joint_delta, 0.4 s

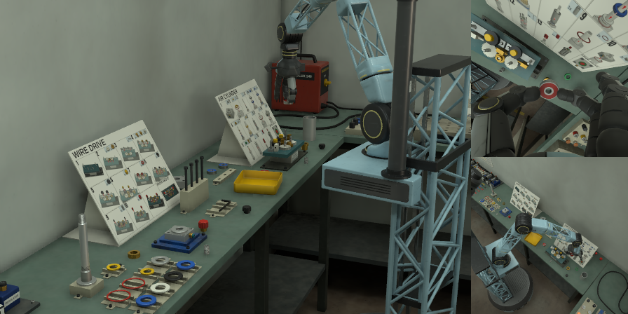R joints 24 25 -8 97 4 56 13, 638 -338 213, 1 -2 -100, 69 -72 2, 28, tips 0 -28 159, 30 95 176, 0 23 161, -30 94 176. Torso joints 479. Base. Camera -812 2098 809, 55 -78 -28, -82 -57 -1

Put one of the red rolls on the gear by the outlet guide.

R425461461648521404731485t500510496i500500500m500485493r500500500 B500500500
